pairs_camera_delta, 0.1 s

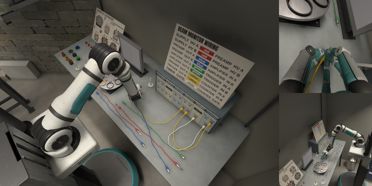R -41 -38 1261, -5 -20 98, 98 15 8, 9, tips 0 -12 144, 9 -3 143, 4 7 142, -6 16 145, -11 -8 144. Base. Camera 1064, -7 -56 -82

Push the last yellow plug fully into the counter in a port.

position x=+3 y=-5 z=-13 rotation rx=-0.5 ry=+0.5 rz=+0.9 grip=-9 thumb thumb_x=+0 thumb_y=+5 thumb_z=-2 index index_x=-6 index_y=+3 index_z=-4 middle middle_x=-3 middle_y=-6 middle_z=-4 ring ring_x=+4 ring_y=-12 ring_z=-6 little little_x=+8 little_y=+7 little_z=-5 | base forward=+0 left=+0 turn_left=+0.0
